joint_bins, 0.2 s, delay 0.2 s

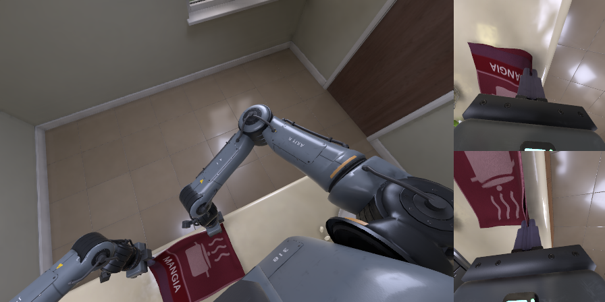R joints 66 5 -111 104 -67 -12 -71, 192 34 71, -30 7 -95, 93 -21 -31, 3. L joints 78 55 -125 116 -65 -11 45, 243 317 70, -30 7 -95, 93 -21 -31, 3. Torso joints 726. Base. Camera 205 -33 838, 29 -21 -93, -59 -81 0

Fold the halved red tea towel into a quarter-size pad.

132 119 123 135 122 116 145 1 128 139 127 139 136 113 122 1 128 128 128 128
